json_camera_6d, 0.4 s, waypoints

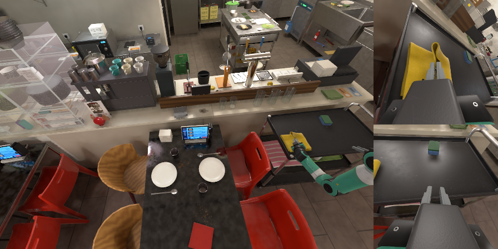R 1237 171 1134, 12 -23 97, 99 3 -11, 20. L 870 126 1246, 40 -37 84, 67 -50 -55, 4. Base. Camera 2026, -7 -62 -78
{"right": {"position": [1.237, 0.171, 1.134], "rotation": [0.002, -0.972, -0.235, 0.993, 0.030, -0.113], "gripper": 0.020}, "left": {"position": [0.870, 0.126, 1.246], "rotation": [-0.621, -0.782, -0.049, 0.672, -0.500, -0.547], "gripper": 0.004}, "base": [0.000, 0.000, 0.000]}

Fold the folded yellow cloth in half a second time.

{"right": {"position": [1.237, 0.170, 1.134], "rotation": [0.002, -0.972, -0.235, 0.993, 0.030, -0.114], "gripper": 0.020}, "left": {"position": [0.833, 0.140, 1.263], "rotation": [-0.716, -0.697, 0.036, 0.526, -0.573, -0.628], "gripper": 0.003}, "base": [0.000, 0.000, 0.000]}
